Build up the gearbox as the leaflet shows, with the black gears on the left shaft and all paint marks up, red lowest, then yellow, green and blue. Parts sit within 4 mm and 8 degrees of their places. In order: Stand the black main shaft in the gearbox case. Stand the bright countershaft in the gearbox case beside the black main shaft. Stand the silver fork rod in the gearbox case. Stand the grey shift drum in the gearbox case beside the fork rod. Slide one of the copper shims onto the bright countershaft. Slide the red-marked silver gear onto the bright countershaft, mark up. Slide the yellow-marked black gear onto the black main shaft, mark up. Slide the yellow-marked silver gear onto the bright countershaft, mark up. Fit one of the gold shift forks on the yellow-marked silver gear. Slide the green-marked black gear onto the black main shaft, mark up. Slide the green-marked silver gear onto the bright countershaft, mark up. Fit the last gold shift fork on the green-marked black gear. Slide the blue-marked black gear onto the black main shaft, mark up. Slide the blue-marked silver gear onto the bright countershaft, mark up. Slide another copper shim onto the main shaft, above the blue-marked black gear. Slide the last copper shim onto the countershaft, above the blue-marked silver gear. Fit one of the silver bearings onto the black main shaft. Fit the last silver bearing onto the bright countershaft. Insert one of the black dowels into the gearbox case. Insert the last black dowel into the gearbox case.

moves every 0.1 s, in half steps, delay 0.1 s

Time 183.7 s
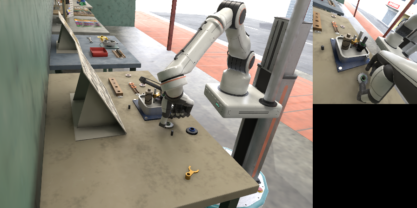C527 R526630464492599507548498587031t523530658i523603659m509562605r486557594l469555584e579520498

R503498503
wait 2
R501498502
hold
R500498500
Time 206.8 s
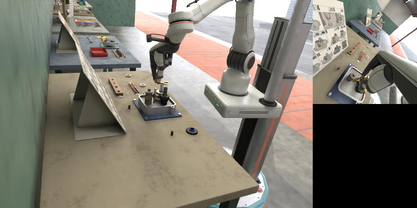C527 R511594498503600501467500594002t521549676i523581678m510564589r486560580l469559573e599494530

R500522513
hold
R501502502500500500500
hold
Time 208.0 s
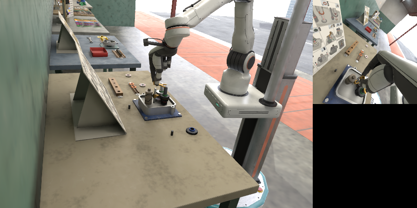C527 R511597500503600502470499595002t522549676i523581678m510564589r486560580l469559573e598495529

R506512500
R505520503
R503522503
R501518502
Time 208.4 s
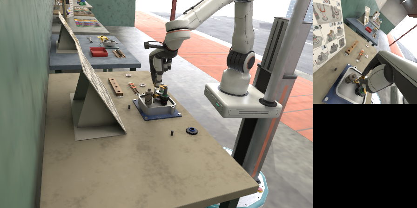C527 R511599500503600504469498595002t522549676i523581678m510564589r485561579l469559573e597495529

R501516502
R499522503
R499522503
R501516502500498500500
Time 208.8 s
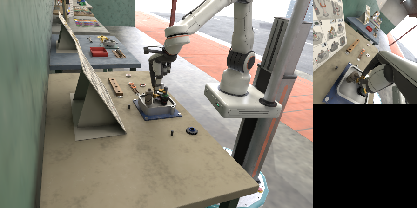C527 R511605500503600504469498595002t522549676i523581678m510564589r485561579l469559573e595496527

R503506501501496502500
R503502501501494502500
R501500502500494500500
hold
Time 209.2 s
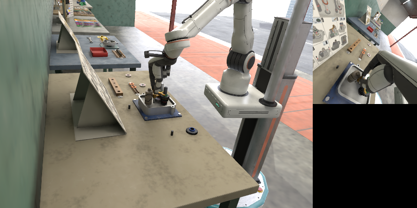C527 R511608500503600504466497594002t522549676i523581678m510564589r485561579l469559573e595496527

R501498504498502501500
R501498504498506501500
R501498502500508500500
R501500502500508500500
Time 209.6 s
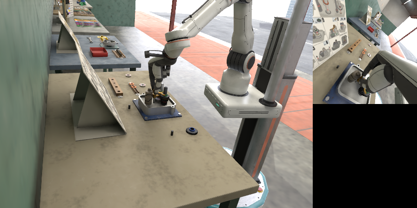C527 R511608500503600504467498594002t522549676i523581678m510564589r485561579l469559573e595496527

R501500502500508500500
R503498501500508500500
R503498501
R501500502500498500500
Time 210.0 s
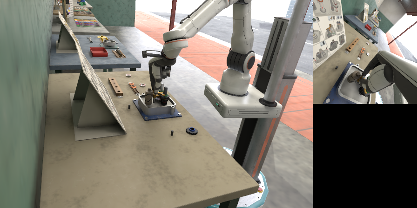C527 R511608500503600504473497596002t522549676i523581678m510564589r485561579l469559573e594497526

R501500502500492500500
R501498502500492500500
R503498503500492500500
R503498501500492500500
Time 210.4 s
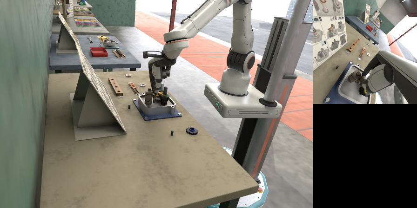C527 R511608500503600504469497595002t522549676i523581678m510564589r485561579l469559573e594496526

R501498502498494501500
hold
R501500504500502500500
R501500502500504500500
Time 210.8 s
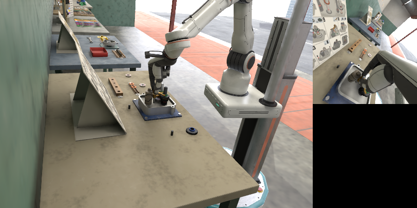C527 R511608500503600504465498594002t522549676i523581678m510564589r485561579l469559573e595496527

R503502501500506500500
R503504501
R503504501500502500500
hold
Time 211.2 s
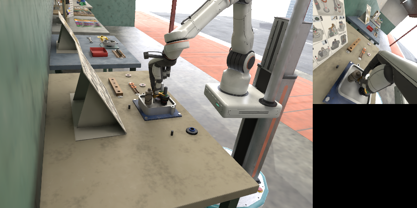C527 R511609500503600504468497595002t522549676i523581678m510564589r485561579l469559573e594496526

hold
hold
R501496502
R501492502
R501490502500502500500
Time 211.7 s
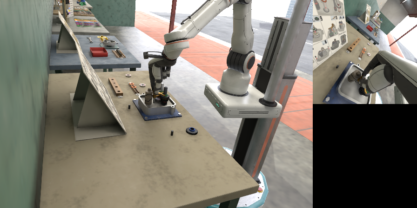C527 R511608500503600504469497595002t522549676i523581678m510564589r485561579l469559573e594496526

R501492502500504500500
R501496504500506500500
R501498504500508500500
R501498502500508500500
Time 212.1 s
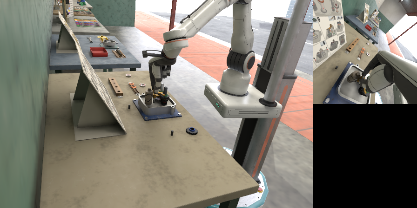C527 R511607500503600504472497596002t522549676i523581678m510564589r485561579l469559573e594497526

R501500502500506500500
hold
R501498502500498500500
R501498502498494501500
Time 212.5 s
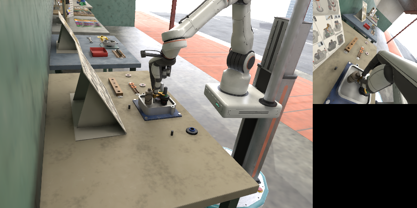C527 R511608500504600504475497597002t522549676i523581678m510564589r485561579l469559573e593497525

R503498501498492501500
R503498501500494500500
R501498502500492500500
R501500502500492500500
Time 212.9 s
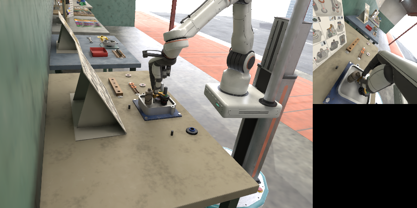C527 R511608500503600504471497596002t522549676i523581678m510564589r485561579l469559573e594496526

R503498503500494500500
R501498502500494500500
R501498502500492500500
R501498502500494500500
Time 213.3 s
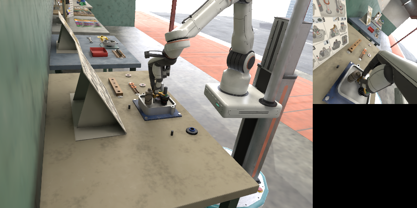C527 R511608500503600504465497594002t522549676i523581678m510564589r485561579l469559573e595496527

R503498501500496500500
R501500502500500500500
R501500502499504503500
R501498504498508501500
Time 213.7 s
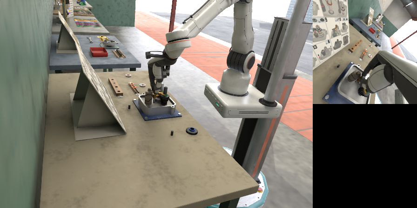C527 R511608500503600504463497593002t522549676i523581678m510564589r485561579l469559573e596496527

R503498503500508500500
R501500502500508500500
R501500502500506500500
R501498502500506500500
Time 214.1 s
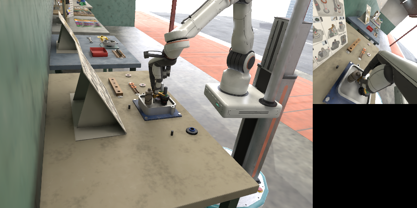C527 R511608500503600504468497595002t522549676i523581678m510564589r485561579l469559573e595496527

R501498502500508500500
R501498502500508500500
R501500502500506500500
hold
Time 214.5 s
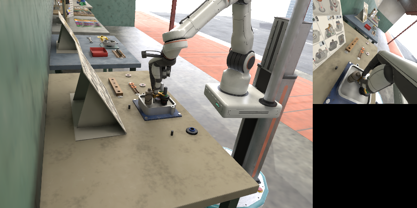C527 R511608500503600504474497596002t522549676i523581678m510564589r485561579l469559573e593497526

hold
R501498504500498500500
R501498504500494500500
R503500501498492501500
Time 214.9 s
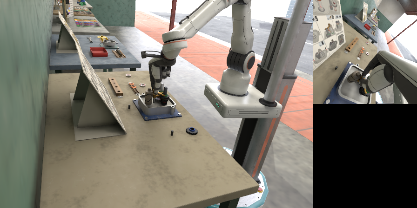C527 R511608501503600504473497596002t522549676i523581678m510564589r485561579l469559573e593497526

R503500501498494501500
R503502501500496500500
R503504501
hold
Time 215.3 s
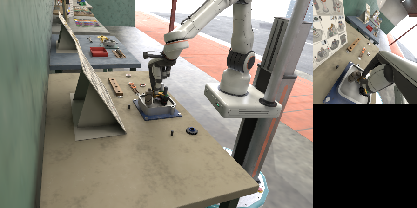C527 R511609500503600504469497595002t522549676i523581678m510564589r485561579l469559573e594496526

hold
hold
hold
hold
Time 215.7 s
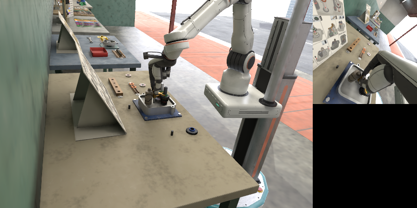C527 R511609500503600504469497595002t522549676i523581678m510564589r485561579l469559573e594496526

R503496501
R503490501
R503486501
R501484502
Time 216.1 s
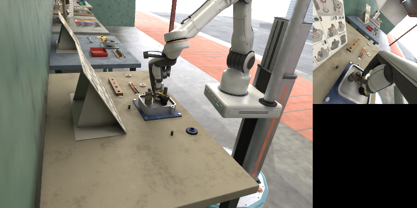C527 R511608500503600504469497595002t522549676i523581678m510564589r485561579l469559573e594496526

hold
R501496504
hold
hold
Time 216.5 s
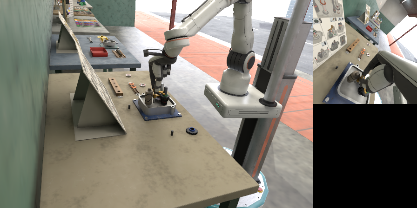C527 R511606500503600504469497595002t522549676i523581678m510564589r485561579l469559573e595496527

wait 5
R501500502500496500500
R503502501499492503500
R503504503499492503500
R503504503501492502500
